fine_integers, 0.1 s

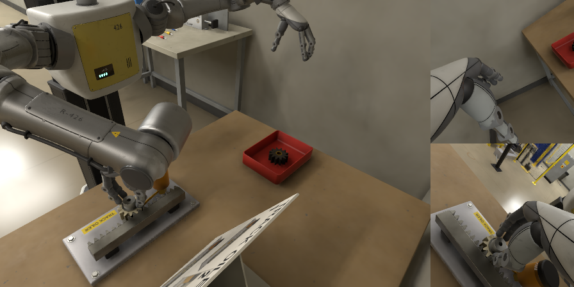R 577 -325 73, 0 2 -100, -98 -22 -1, 32, tips 15 26 134, 26 74 135, 7 75 135, -11 43 71. L 608 364 211, 0 0 -100, -100 0 0, 104, tips 9 10 133, 25 -112 135, 7 -113 135, -11 -113 131. Base. Camera 967 -545 542, -47 64 -61, 80 60 1
57659,-32536,7285,-24385,19544,170,3182,1463,2648,13379,2566,7431,13497,699,7467,13490,-1062,4347,7122,60758,36430,21063,22212,-22208,-41,10370,877,990,13310,2490,-11247,13484,650,-11254,13532,-1137,-11320,13130,0,0,0

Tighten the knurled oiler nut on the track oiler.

57664,-32603,7435,-28728,12624,-25,3205,1421,2612,13397,2566,7437,13495,696,7483,13490,-1064,4347,7092,60733,36491,21089,22204,-22202,-17,10370,877,989,13310,2492,-11247,13484,650,-11254,13531,-1137,-11320,13130,2,-1,-2
